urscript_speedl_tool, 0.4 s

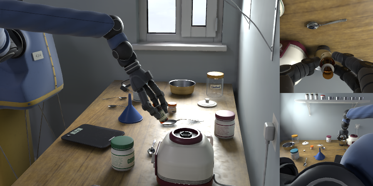R 61 467 1233, 49 85 -18, 36 -2 93, 22, tips 0 -24 176, 15 21 178, -15 21 178. Base. Camera 618, -1 30 95, 100 2 0

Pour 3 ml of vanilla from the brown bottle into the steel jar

speedl(in_tool([-0.191, -0.006, 0.135, -0.04, -0.53, -0.07]), a=5)
rq_move(244)
set_thumb([0.000, 0.000, 0.000])
set_index([0.000, 0.000, 0.000])
set_middle([0.000, 0.000, 0.000])
set_base([0.000, 0.000, 0.000])
